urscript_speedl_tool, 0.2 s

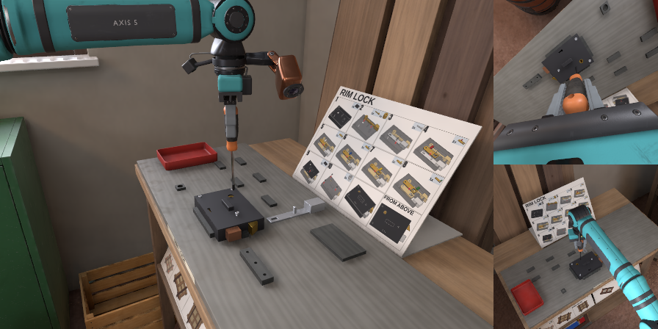R -35 246 745, 0 100 0, -6 0 100, 33. Camera 478, 0 41 91, 100 0 0

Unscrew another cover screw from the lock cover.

speedl(in_tool([0.010, 0.036, 0.001, 0.00, -0.01, 1.49]), a=5)
rq_move(201)
